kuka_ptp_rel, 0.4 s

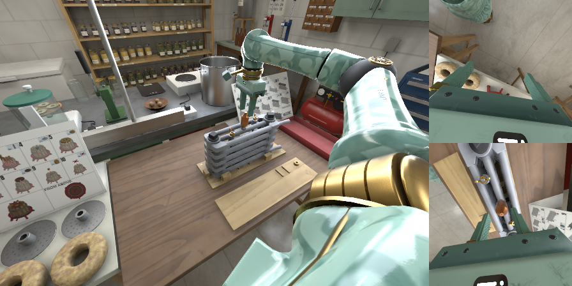R joints 132 79 -119 85 135 -116 155, 438 -549 272, 0 1 -100, 93 -37 0, 46. L joints -15 82 46 134 159 -145 100, 298 399 289, -1 -1 -100, -1 100 -1, 110. Torso joints 310. Base. Head -46 40. Camera 136 -61 583, 53 -55 -65, -72 -69 0

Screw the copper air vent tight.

R: PTP_REL {A1 6.25, A2 7.63, A3 3.14, A4 16.82, A5 8.08, A6 -13.87, A7 1.08}
R: GRIP(79.8)
